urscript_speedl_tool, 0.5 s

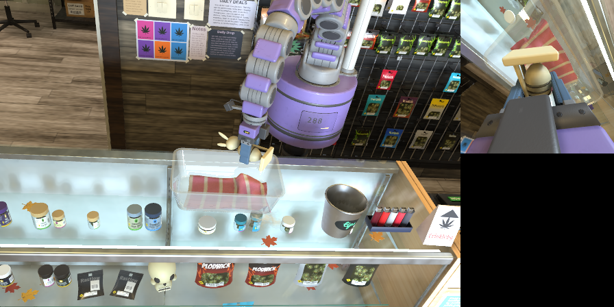R 135 717 938, 1 100 0, -43 0 -90, 53. Base. Camera 884, 7 61 79, 99 -11 0

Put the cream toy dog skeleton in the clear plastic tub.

speedl(in_tool([-0.129, 0.096, 0.113, 0.00, -0.01, -0.37]), a=5)
rq_move(125)
set_base([0.000, 0.000, 0.000])
